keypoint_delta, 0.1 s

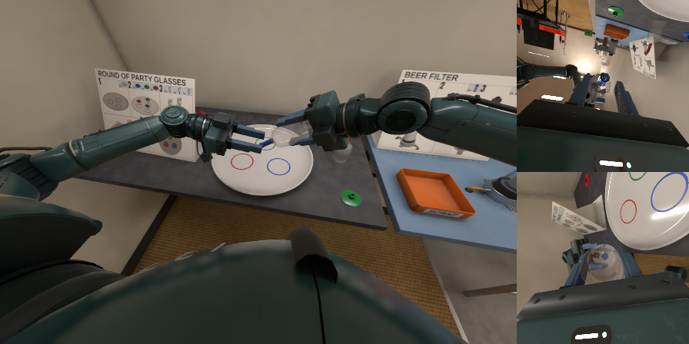R 72 248 340, -71 54 45, 57 82 -8, 53. L 1 280 344, 97 18 -14, 15 0 99, 44. Base. Camera 503, 0 76 65, 100 0 0

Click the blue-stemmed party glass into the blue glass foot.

R500500500505508499494492501 L474495504500503500499507500
